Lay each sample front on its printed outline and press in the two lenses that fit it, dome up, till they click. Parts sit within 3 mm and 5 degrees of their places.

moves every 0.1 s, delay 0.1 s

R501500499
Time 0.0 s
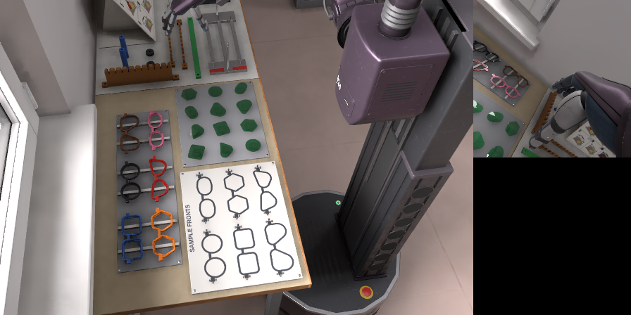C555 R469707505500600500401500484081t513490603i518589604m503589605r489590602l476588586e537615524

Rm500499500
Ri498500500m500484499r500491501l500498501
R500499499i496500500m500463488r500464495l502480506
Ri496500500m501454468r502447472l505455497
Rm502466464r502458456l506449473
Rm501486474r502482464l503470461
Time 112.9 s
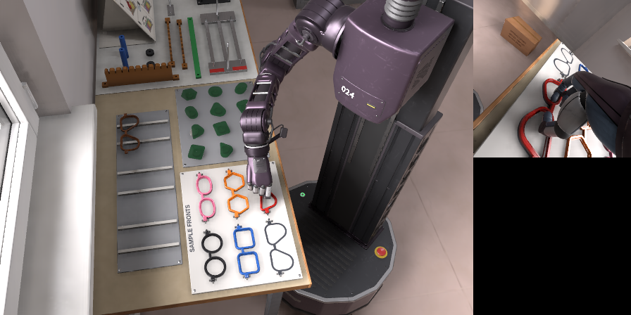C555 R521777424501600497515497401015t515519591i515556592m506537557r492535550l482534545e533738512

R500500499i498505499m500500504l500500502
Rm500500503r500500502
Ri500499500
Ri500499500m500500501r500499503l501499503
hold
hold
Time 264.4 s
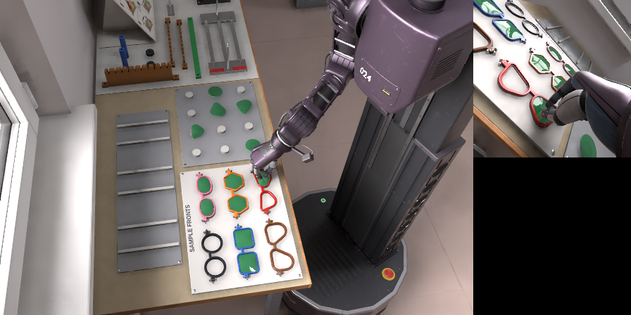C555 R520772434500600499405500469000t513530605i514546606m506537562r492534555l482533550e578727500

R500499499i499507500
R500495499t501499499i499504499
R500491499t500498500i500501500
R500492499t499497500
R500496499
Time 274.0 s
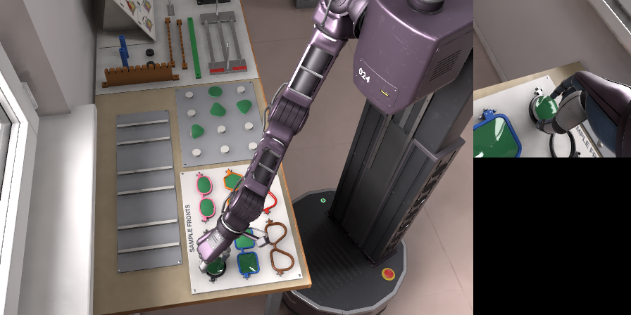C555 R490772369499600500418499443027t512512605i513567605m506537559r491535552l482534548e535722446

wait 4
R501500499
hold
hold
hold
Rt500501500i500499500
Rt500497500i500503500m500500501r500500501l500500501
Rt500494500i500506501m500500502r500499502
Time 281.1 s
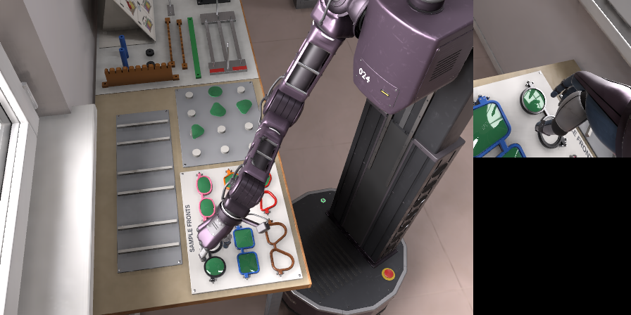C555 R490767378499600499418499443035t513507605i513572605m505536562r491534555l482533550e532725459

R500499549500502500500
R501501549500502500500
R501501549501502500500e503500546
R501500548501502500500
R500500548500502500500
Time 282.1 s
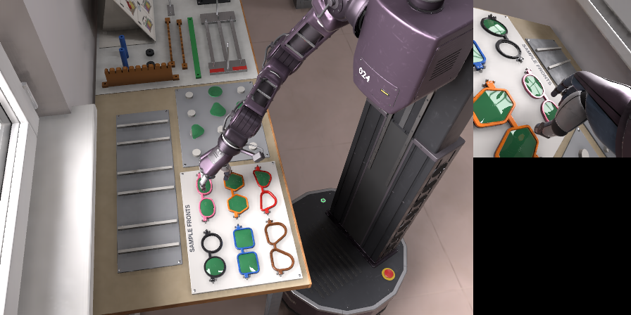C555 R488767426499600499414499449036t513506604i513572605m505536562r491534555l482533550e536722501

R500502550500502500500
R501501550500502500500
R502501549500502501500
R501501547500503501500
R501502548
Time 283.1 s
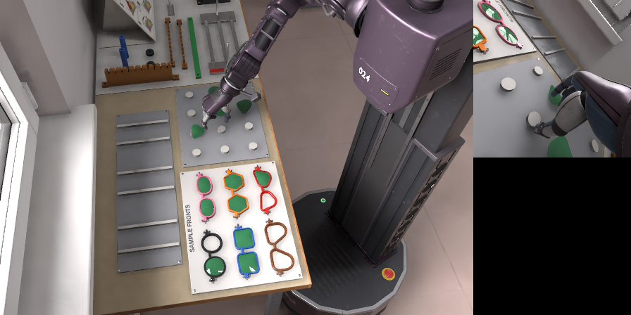C555 R487768478498600499411498455036t513506604i513572605m505536562r491534555l482533550e545693538

R499500548
R501501546501502500500
R501502542
R501504535
R499506527500501500500
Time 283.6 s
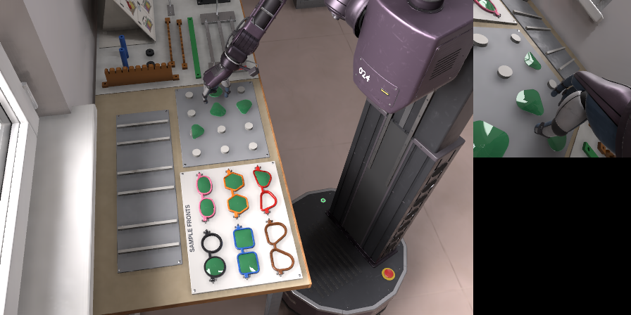C555 R486768505498600499409498458036t513506604i513572605m505536562r491534555l482533550e548679545

R498506520
R498505515
R499504510
R500502505
hold
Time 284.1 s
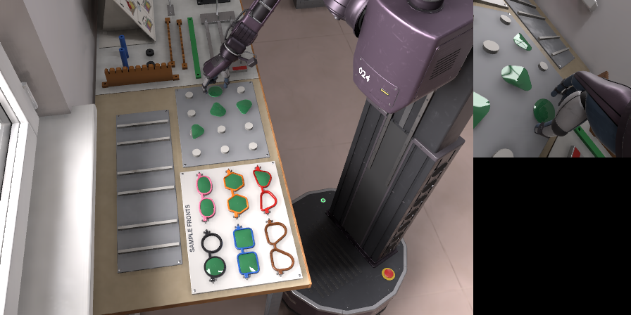C555 R486771514498600499409498459036t513506604i513572605m505536562r491534555l482533550e547678546

hold
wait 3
R499500498
hold
hold
hold
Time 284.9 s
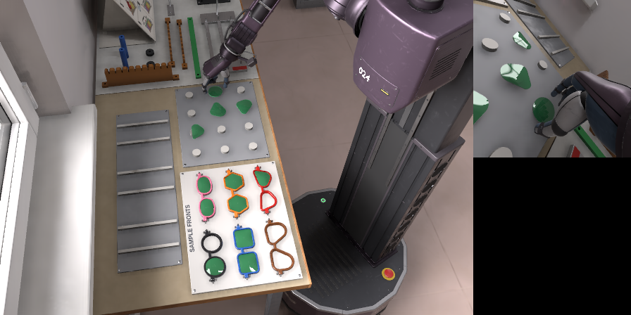C555 R485771514498600499409498459036t513506604i513572605m505536562r491534555l482533550e547678546

R500502498
R499503498501500500500
R499504498
R500504498
R501504499
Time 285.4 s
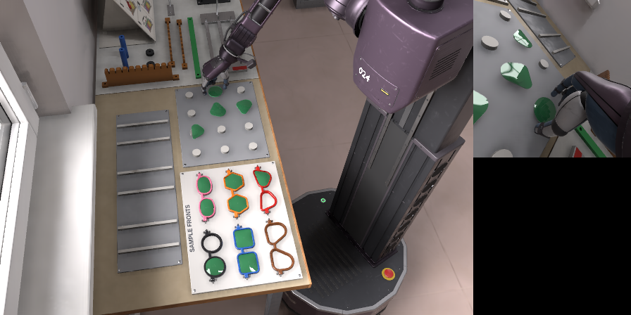C555 R485773514498600500409498459036t513506604i513572605m505536562r491534555l482533550e547679545

R500502499
hold
R500500498
hold
R500500499
hold
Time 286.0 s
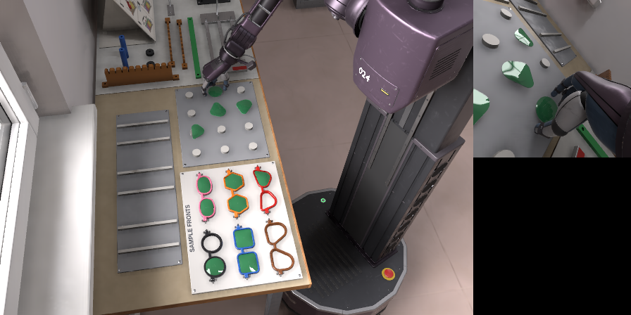C555 R485774513498600500409498459036t513506604i513572605m505536562r491534555l482533550e547680545

Rt500506500i500494500
hold
Rt500505500i500494500
Rt500504500i500495500
Rt500499500i500499500
Rt500502500i500498500m500500499r500500499
Rt500503500m500500498r500501498l500500499
Rt500504500i500497500l500500498
Rm500500498r500500498
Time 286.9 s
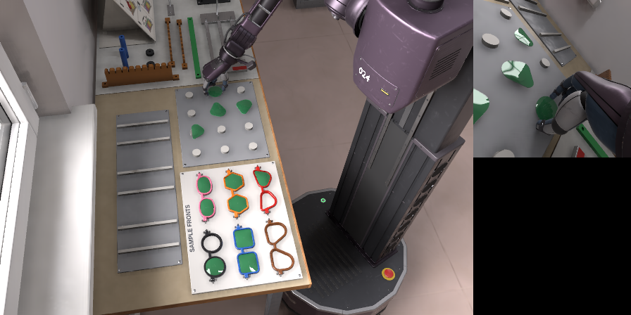C555 R485774513498600500409498459027t513511605i513566605m506536560r491534554l482533549e546680545

Ri500496500
Rr500500499l500500499
hold
R500498499
R500496499
R500493498
R500492496
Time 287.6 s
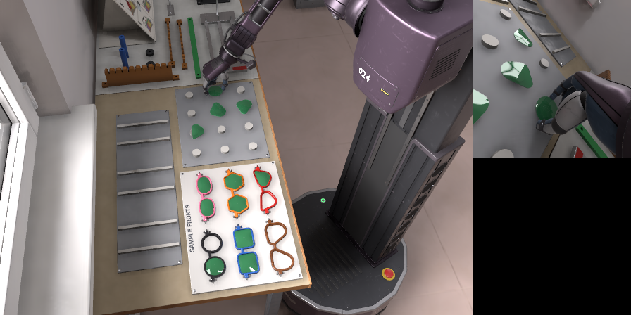C555 R485772513498600500409498459027t513511605i513565605m506536559r491534552l482533547e547679545

R500491493
R500491488
R500491481
R500493474
R500496464
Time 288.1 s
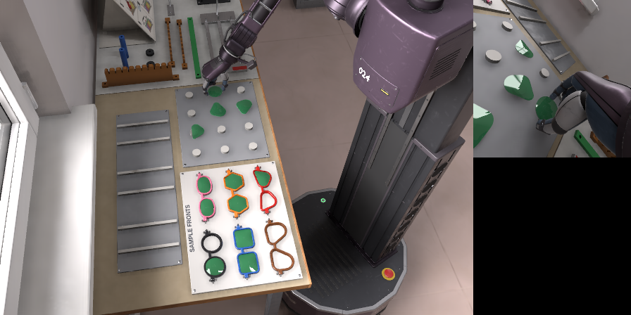C555 R485768506498600500409498459027t513511605i513565605m506536559r491534552l482533547e547679545

R500499455
R501500451e495525489
R501500450
R499499450
R497497450
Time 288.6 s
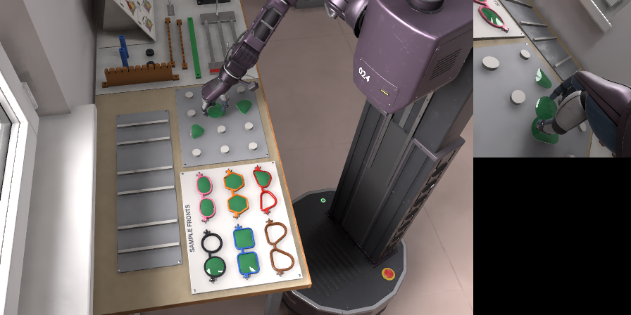C555 R486768485498600500409498459027t513511605i513565605m506536559r491534552l482533547e546689541

R498497450
R499498449
R500499448
R500500448
R501500448
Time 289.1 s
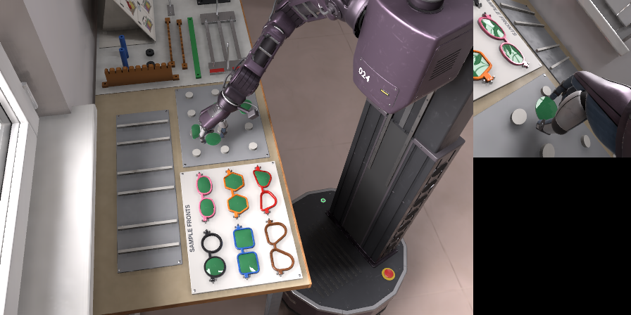C555 R486767457498600500409498459027t513511605i513565605m506536559r491534552l482533547e541709524

R501500448
R501500449499500500500
R501499449e492521458
R500499448
R499499448
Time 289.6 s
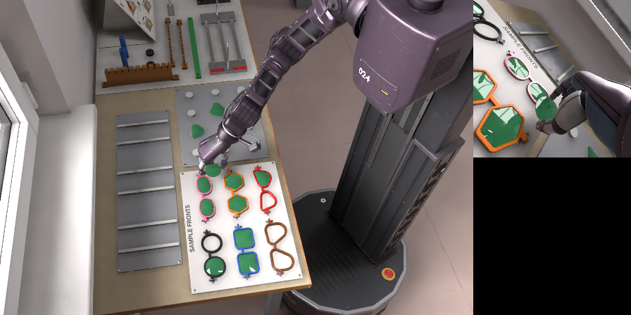C555 R486767433498600499409498459027t513511605i513565605m506536559r491534552l482533547e539721506

R498499448
R498499450
R499499451
R501499452
R502500454
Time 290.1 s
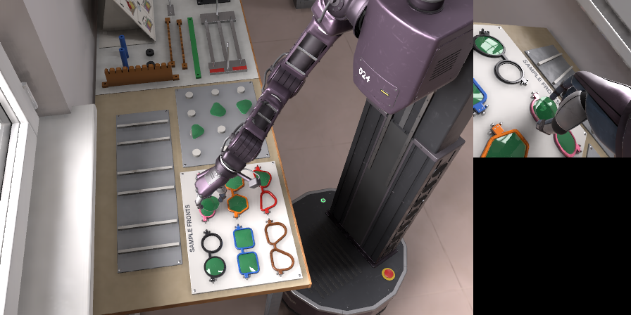C555 R486767404498600499409498459027t513511605i513565605m506536559r491534552l482533547e536727476

R503501459
R503503466
R502504474
R501505481
R501504486
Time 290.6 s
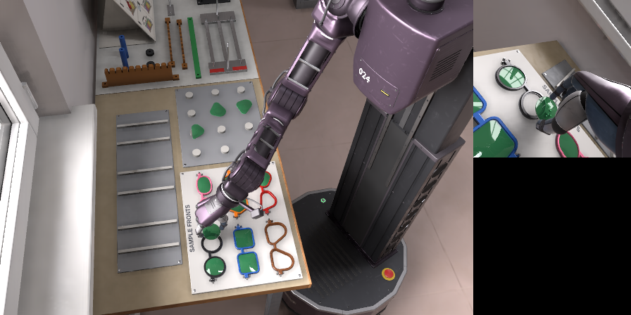C555 R487769388498600499409498459027t513511605i513565605m506536559r491534552l482533547e535726461

R501504490t499504500
R500503493e496498496
R500501496
hold
hold
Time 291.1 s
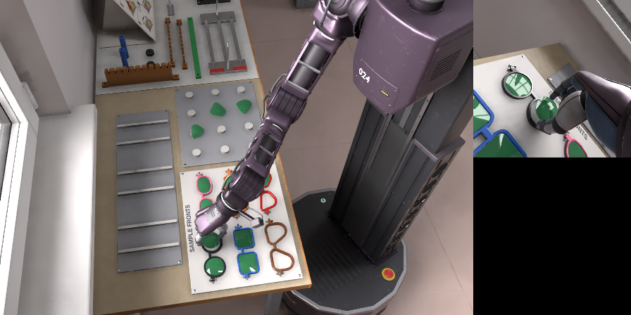C555 R487770385498600499409498459027t512512605i513565605m506536559r491534552l482533547e534726458

hold
hold
R501500500
R502500501
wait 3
R501502499
R501504498
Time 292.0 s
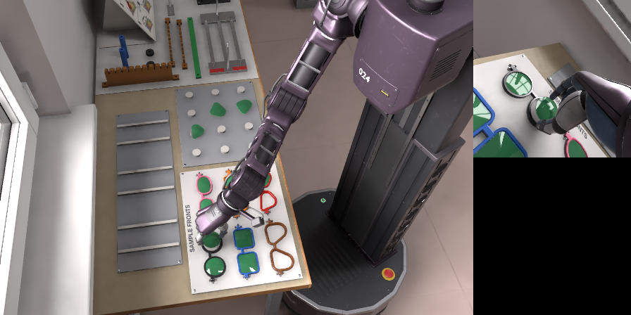C555 R487770385498600499409498459027t512512605i513565605m506536559r491534552l482533547e535726459

R502505498
R501505499t501503499
hold
R501501499
hold
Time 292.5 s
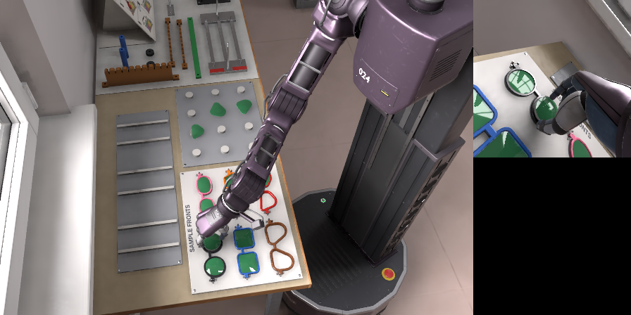C555 R488772385498600499409498459027t512512604i513565605m506536559r491534552l482533547e535726458

hold
hold
R500500500
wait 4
Rt500502500i500498500
Rt501500500i500499500
Rt500498500i500502500
Rt500496500i500504500
hold
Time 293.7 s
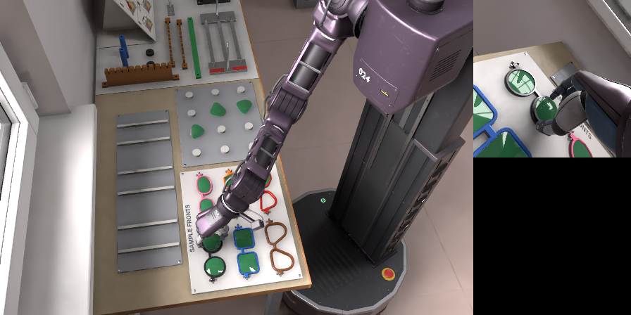C555 R487773384498600499409498459029t513510604i513567606m506536559r491534552l482533547e535726458

Rt500499500m500500501r500500501l500500501
Rm500500502r500500502
Rm500500502l500500501
Rm500500502r500500502l500500501
Rl500500502
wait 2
R500497500
R499495501
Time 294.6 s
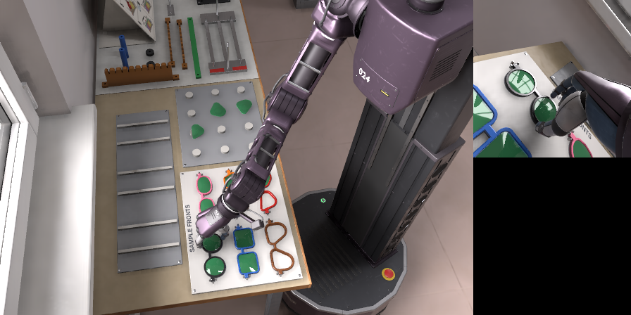C555 R487773385498600499409498459032t513509604i513569606m505536562r491534555l482533550e535726458

hold
hold
hold
Rt500506500i500496500
hold
Ri500495500
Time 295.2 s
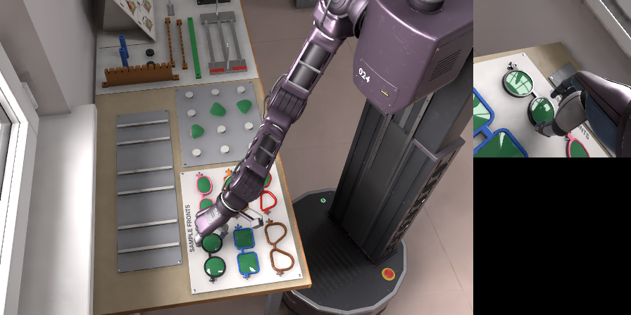C555 R487771385498600499409498459030t513510604i513569606m505536562r491534555l482533550e535726459

Rt500504500i500495500
Rt500504500i500494500
Ri500494500
Rt500504500i500494500
Ri500494500
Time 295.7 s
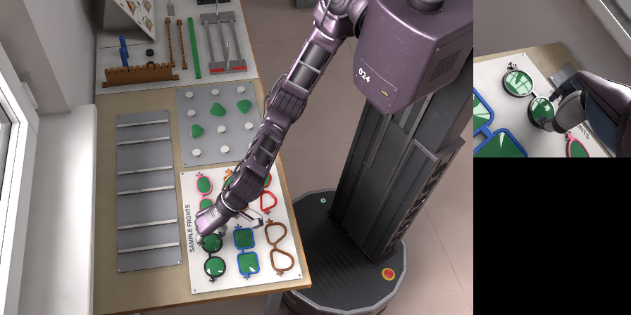C555 R487771385498600499409498459018t513517604i513559606m506536562r491534555l482533550e535726459

Rt500504500i500494500
Rt500504500i501494500
Rt500504500i501493500
Rt500504500
Rt500504500
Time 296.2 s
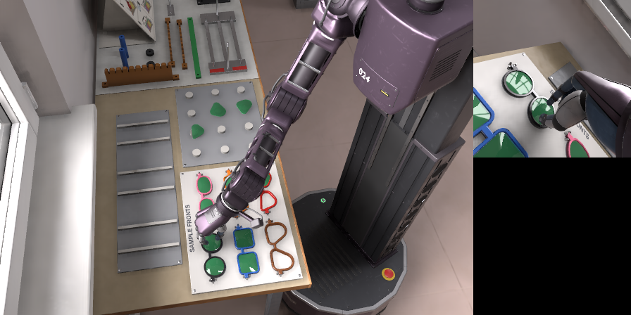C555 R487771385498600499409498459008t513523604i513550606m506536562r491534555l482533550e535726459

Rt500504500
Rt500504500
Rt500504500
R501501500t500504500
R501503500t500504499i501495498
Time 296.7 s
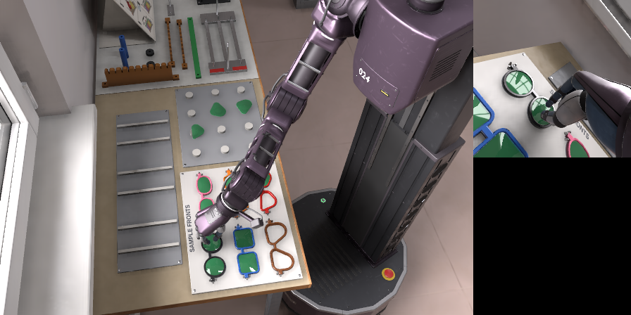C555 R487771385498600499409498459001t513528604i514548606m506536562r491534555l482533550e535726459

R501505499t500502500i500499500
R501506499
R501507499i500501500
R501507500t500506498i500495498m500500499r500500499l500500499
R500508500t501509497i501492497m500500497r500500497l501500498
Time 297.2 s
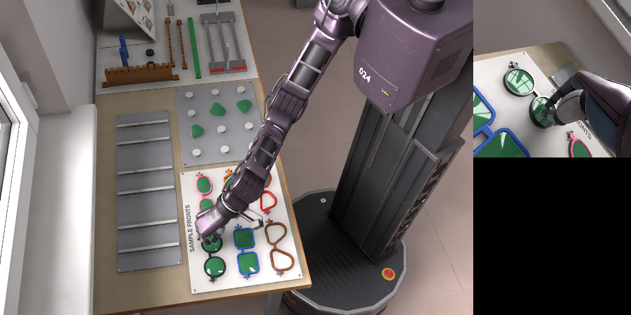C555 R487773385498600499409497459000t513531604i514546605m506536562r491534555l482533550e535726458

R500508500
Rm500500497r500500498l501500498
R500507500m500500497r500500498l500500498
R500506500t501507498i501495498r500500498l500500498
Rt501506498m500500497r500500498l500500498
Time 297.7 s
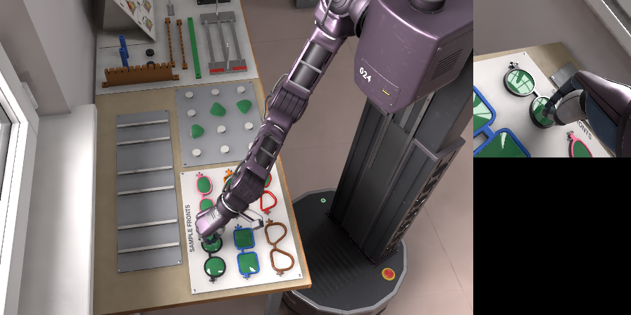C555 R487773385498600498409497459000t513533604i514543604m506536557r492534551l482533547e535726458

Ri501496498r500500498l500500498
Rm500500498r500500498
Rm500501498r500501498l500501498
Rt501509497i501493497
Rt501510497i501492497r500501499
Rt501511496i501491496r500501499l500501499
Rm500500499
Rt501510497i501493497r500501499
Rt501509497i501494498
R500505500t501508497
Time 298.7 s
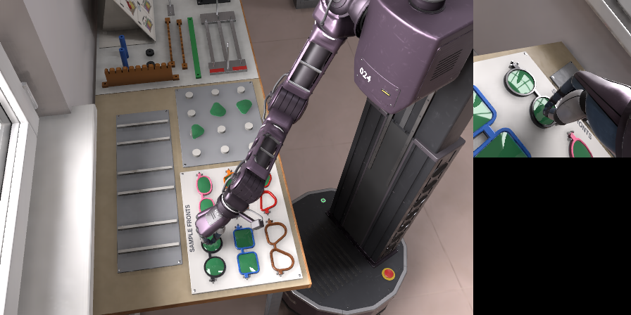C555 R487773385498600499409498459000t512534604i514542604m506537553r492536547l482535543e535726458

R500502500t501505498i500498499m500500502r500499501l500500501
R500498500t500499500i499505501m500499506r500499503l500499503
R500494500t500494501i498509502r500497506l501497505
R501492500i499508501m500500507r500499507l500498505
R502494500
Ri500502500m500500503l500500502
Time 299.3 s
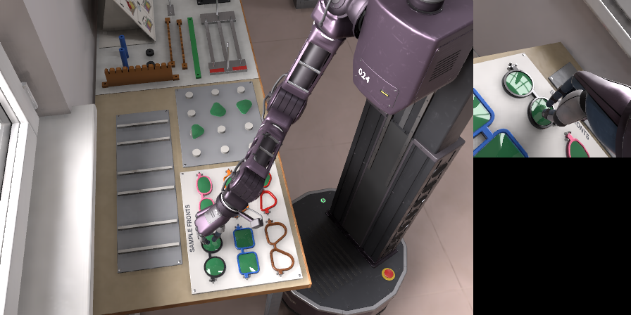C555 R487770385498600499409498459002t512529604i513550605m506537561r492534554l482532548e535726459

hold
hold
R501497505t500488500i499512500
R501493512t500478500i499521500
R501492519500499500500
R501492525
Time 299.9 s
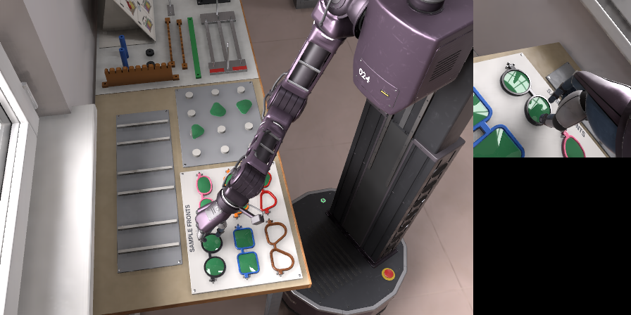C555 R487769388498600499409498459026t512513605i512566606m506537562r492534555l482532550e535727463

R502495535500498500500
R503497543500496500500
R502498548500495500500
R501499548500495500500e499493551
R499500547500496500500
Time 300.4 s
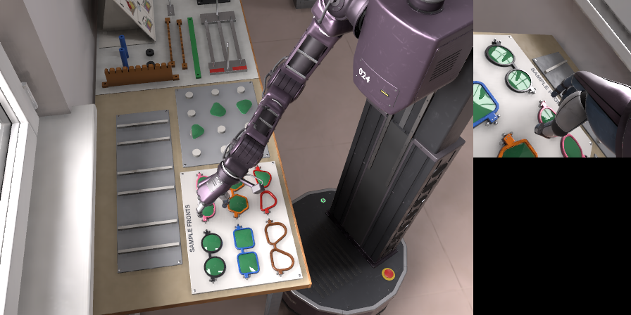C555 R488766406498600499411498454036t512506604i512572605m506537562r492534555l482532550e536727480

R499501547501496500500
R498501547501496500500
R498501548500495500500
R499501548500495500500
R501500548500495500500
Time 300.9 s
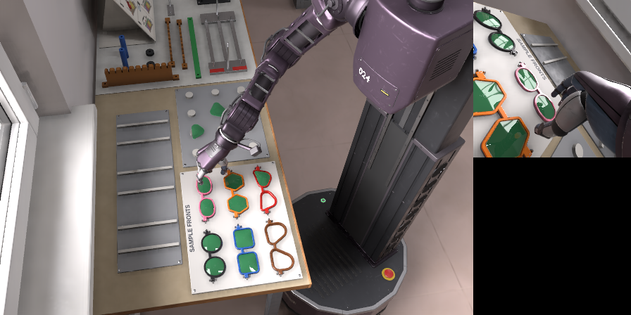C555 R486767434498600499416497446036t512506604i512572605m506537562r492534555l482532550e536717511

R502500547500496500500
R502501547501496500500e500464541
R502502546501495500500
R502501546500495500500
R503500546500496500500
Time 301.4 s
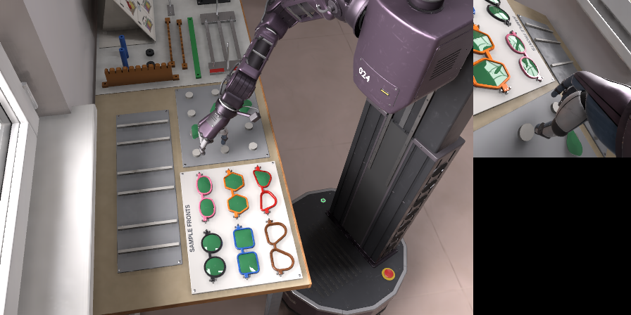C555 R486767456498600499420497440036t512506604i512572605m506537562r492534555l482532550e536703528

R503500546501496500500
R503499546501495500500
R502499546500495500500
R501501540500497500500
R500505533501498500500
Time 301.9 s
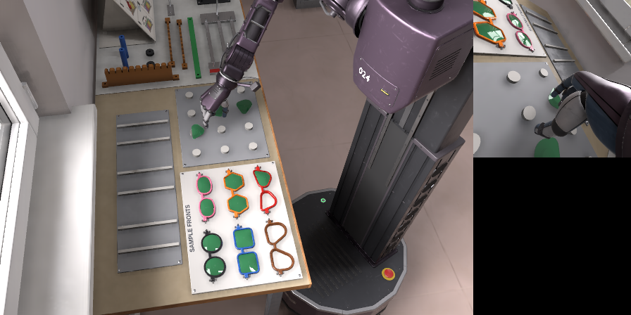C555 R487767480498600498425497434036t512506604i512572605m506537562r492534555l482532550e535682540

R501507525
R501507519
R501506513
R501504509
R501502505
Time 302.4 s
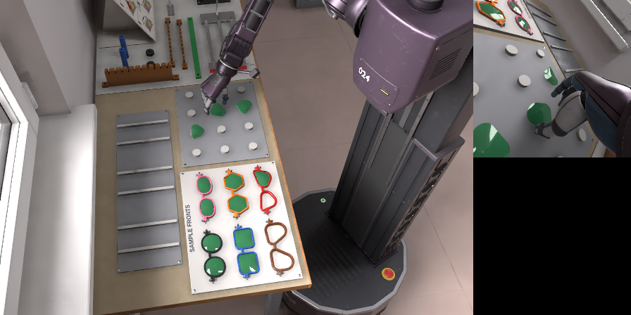C555 R487770493498600499427497432036t512506604i512572605m506537562r492534555l482532550e536677542

hold
hold
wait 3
R500500498
hold
hold
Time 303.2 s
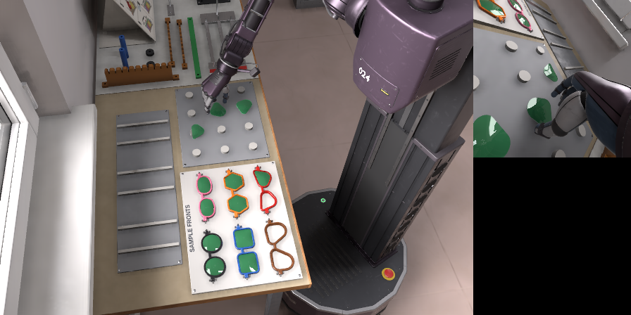C555 R487770494498600499427498432036t512506604i512572605m506537562r492534555l482532550e536677543

hold
R500502499
R500505499
R500506499
R500506499
R500505499
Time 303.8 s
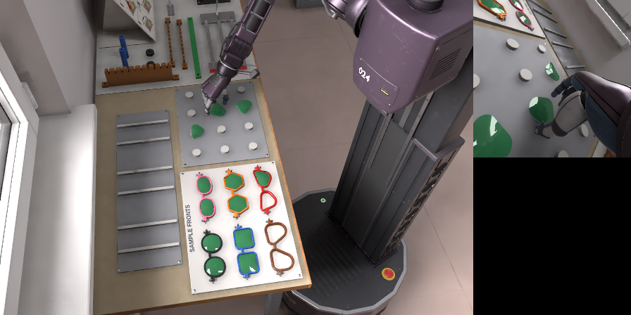C555 R487772494498600499426498432036t512506604i512572605m506537562r492534555l482532550e536679542

R500504499
R501502499500501499500
hold
R500499499500500500500
R500499499
